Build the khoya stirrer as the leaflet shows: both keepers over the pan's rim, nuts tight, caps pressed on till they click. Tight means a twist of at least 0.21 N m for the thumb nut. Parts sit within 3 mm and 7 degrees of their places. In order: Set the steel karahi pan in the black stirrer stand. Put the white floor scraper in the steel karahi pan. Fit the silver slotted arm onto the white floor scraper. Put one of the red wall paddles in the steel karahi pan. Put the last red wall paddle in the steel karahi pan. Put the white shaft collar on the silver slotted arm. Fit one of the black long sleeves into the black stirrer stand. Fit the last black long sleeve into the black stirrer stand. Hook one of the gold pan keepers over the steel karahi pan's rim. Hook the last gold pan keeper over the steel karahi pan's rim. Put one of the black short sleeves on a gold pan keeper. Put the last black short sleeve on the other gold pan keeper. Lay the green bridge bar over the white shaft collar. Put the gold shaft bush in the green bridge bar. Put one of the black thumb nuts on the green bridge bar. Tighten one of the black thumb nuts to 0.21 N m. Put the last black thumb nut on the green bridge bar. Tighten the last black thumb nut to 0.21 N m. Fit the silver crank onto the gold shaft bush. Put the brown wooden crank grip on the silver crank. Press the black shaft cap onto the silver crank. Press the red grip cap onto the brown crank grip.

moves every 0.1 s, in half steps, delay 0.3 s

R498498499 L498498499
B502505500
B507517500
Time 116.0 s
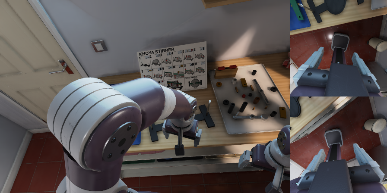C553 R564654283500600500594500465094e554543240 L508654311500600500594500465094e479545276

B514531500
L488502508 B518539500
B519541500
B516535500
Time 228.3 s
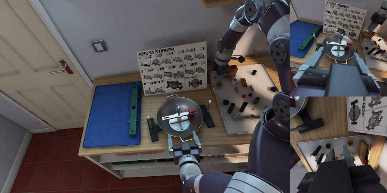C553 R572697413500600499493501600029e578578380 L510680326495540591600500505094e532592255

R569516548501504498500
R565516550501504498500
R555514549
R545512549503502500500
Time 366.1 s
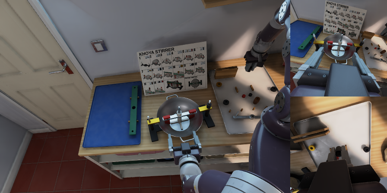C553 R619704430500600508600500499020e610591387 L510680326495540591600500505094e531592256

R433466449499470502500
R429470454499468502500
R425474456499468502500
R423478459499468502500
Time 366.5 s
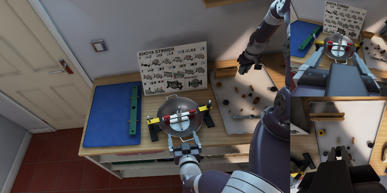C553 R605696419499600508598500521020e602579383 L510680326495540591600500505094e531592256

R422480460497468500500
R420478459499466502500
R421478458499466502500e451474481
R421478455499468502500
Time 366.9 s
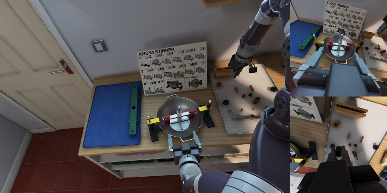C553 R589691410497600507590500543020e592571378 L510680326495540591600500506094e531592256

R423480456499468502500
R421482458500468500500
R420480459500468500500
R422480460499466502500
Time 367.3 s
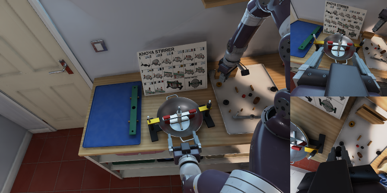C553 R572687402496600506577500564020e581565373 L510680326495540591600500505094e531592256

R426480461499468502500
R454486474499480502500
R483494489
hold
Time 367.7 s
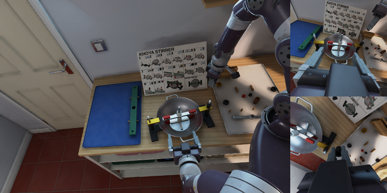C553 R555683393495600505560499580020e570562366 L510680326495540591600500506094e531592256

hold
hold
hold
R468490479502486501500
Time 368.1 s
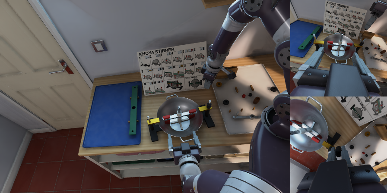C553 R551682391494600504555500583020e567561364 L510680326495540591600500505094e531592256

R435482463502474501500
R421478455500470500500
R421480455499470502500
R420486459499470502500
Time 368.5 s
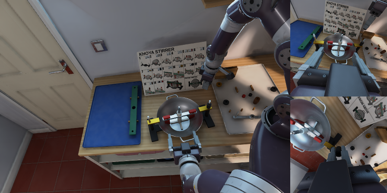C553 R547681389494600504549500587020e566561363 L510680326495540591600500506094e531592256

R418490462499472502500
R416494464499472502500
R416498464499474502500
R417500467499474502500
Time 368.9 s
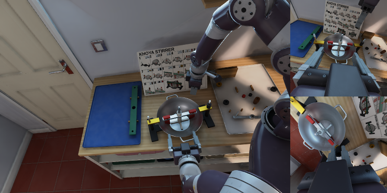C553 R529678380494600503529499596020e557559355 L510680326495540591600500506094e531592256

R415502468499474502500
R417502467500476503500
R415502463500476503500
R415502463499474502500
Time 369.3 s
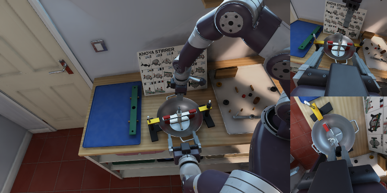C553 R511678374494600501510500599020e547562350 L510680326495540591600500506094e531592256

R418502465499476502500
R423504469500480503500
R429506474502484501500
R439510477502488501500
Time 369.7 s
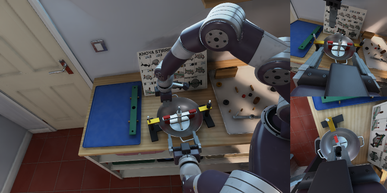C553 R493679367494600499492500600020e538568346 L510680326495540591600500506094e531592256

R449512480499492502500
R458514485
R464514487
R473514492
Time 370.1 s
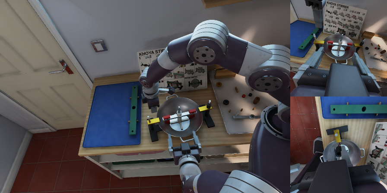C553 R479681361494600499482500598020e530575342 L510680326495540591600500506094e531592256

R483516492
R492518494
R498516496
R501514498
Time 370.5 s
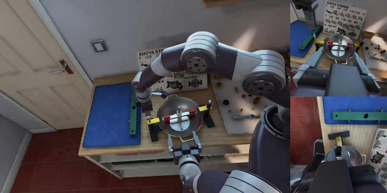C553 R472685359494600498481500598020e525581341 L510680326495540591600500506094e531592256

R501510498
R501506498
R501504498
hold
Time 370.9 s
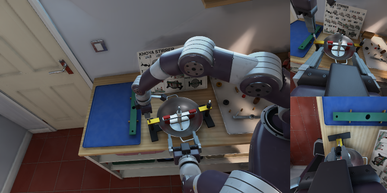C553 R471688359493600498481500598020e523585341 L510680326495540591600500505094e531592256

hold
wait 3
R504498498
R506498499
hold
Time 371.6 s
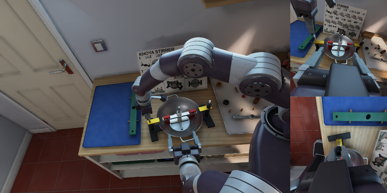C553 R471689359493600498481500598020e523586342 L510680326495540591600500505094e531592256

hold
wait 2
R501500498
R501502498
R501504498
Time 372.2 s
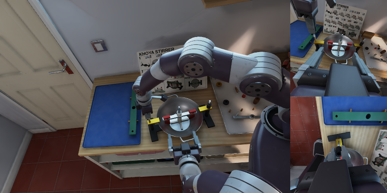C553 R471690359493600498481500598020e523585342 L510680326495540591600500505094e531592256

R501504498
R503506500
R503506500
R501506498
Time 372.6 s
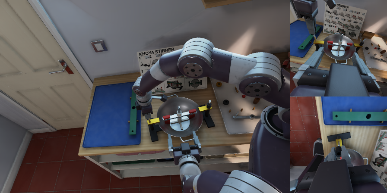C553 R471691359493600498481500598020e523586342 L510680326495540591600500505094e531592256

hold
R504504498
hold
hold
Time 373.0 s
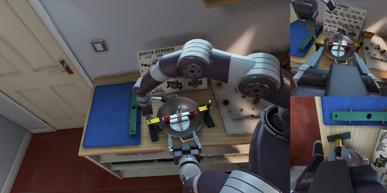C553 R471692359493600498481500598020e523587342 L510680326495540591600500505094e531592256

hold
R504500498
R502504497
R502512497
R501518498
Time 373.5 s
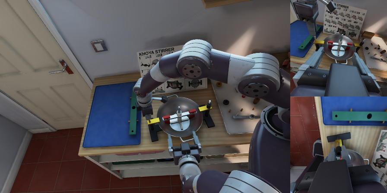C553 R471693359493600498481500598020e523587342 L510680326495540591600500505094e531592256

R503524500
R503528500
R501530498
R502530497
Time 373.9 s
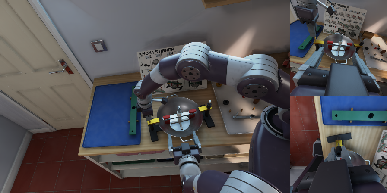C553 R471696359493600498481500598020e522590342 L510680326495540591600500505094e531592256

R502526497
R501520498502500501500
R501514498
R501508498
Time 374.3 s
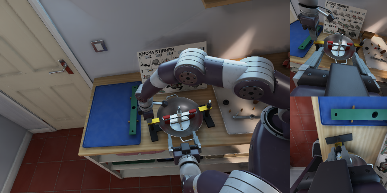C553 R471703359493600498481500598020e520595343 L510680326495540591600500505094e531592256

R501504498
hold
hold
hold
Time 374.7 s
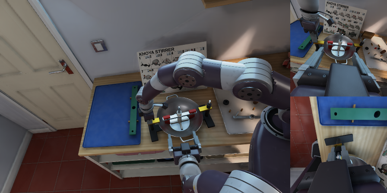C553 R471706359493600499481500598020e520598343 L510680326495540591600500505094e531592256

R502496497500500500520
hold
hold
R501498498
hold
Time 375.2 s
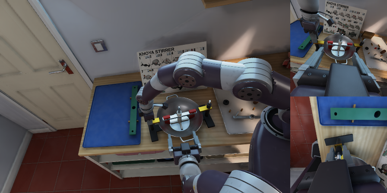C553 R471706359493600499481500598040e520598343 L510680326495540591600500505094e531592256

hold
R501488498
R501478498500500500505
R501460498
R503446500
R504440498
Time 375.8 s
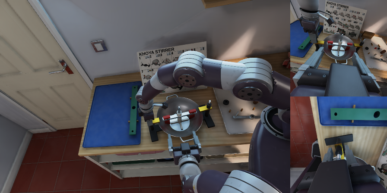C553 R471705359493600499481500598040e520597343 L510680326495540591600500505094e531592256

R502442497
R501454498
R501470498
R501484498
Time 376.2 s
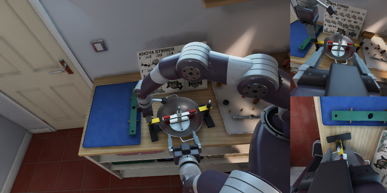C553 R471694359493600499481500598045e522589342 L510680326495540592600500505094e531592256

hold
hold
hold
B503501500
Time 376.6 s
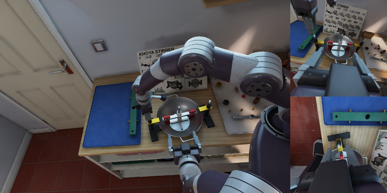C553 R471689359493600499481500598045e523585342 L510680326495540591600500505094e531592256

B512504500
B526508500
R493502497 B538511500
L487502497501500498500 B547514500
B552516500
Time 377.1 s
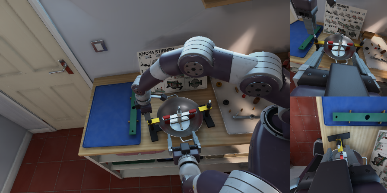C553 R470688359493600499481500598045e521585341 L509679326495540591600501505094e529592256

B553517500
B549515500
B542513500
B532510501
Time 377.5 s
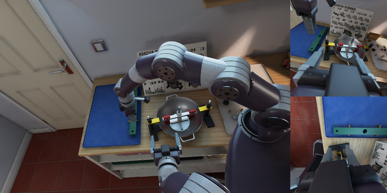C553 R449689359493600499481500598045e502585341 L488680325495540592600500506094e509592256

B519506500
hold
hold
hold
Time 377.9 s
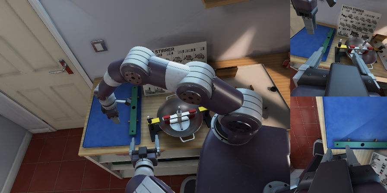C553 R429689358493600499480500598045e483584340 L468680324495540592600500506094e490592255

hold
hold
hold
hold
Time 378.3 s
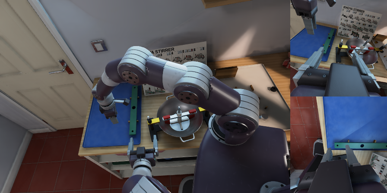C553 R429688358493600499481500598045e481584340 L468679324495540592600501505094e488592255

hold
hold
hold
R502500501500504500500
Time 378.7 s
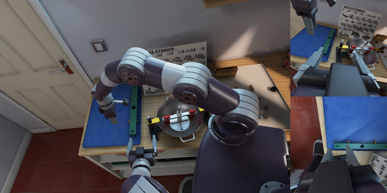C553 R428689358493600499481500598045e481585340 L467680325495540592600500505094e488592255

R500502503500508500500
R504502508500512500500
R506502512500518500504
R508504516501526498500
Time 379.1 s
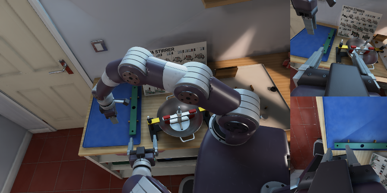C553 R428689358493600499482500598045e481585340 L468680324495540592600500505094e488592255

R508506519501530498500
R507506521498530499500
R507506521498530499500
R508506519501530498500
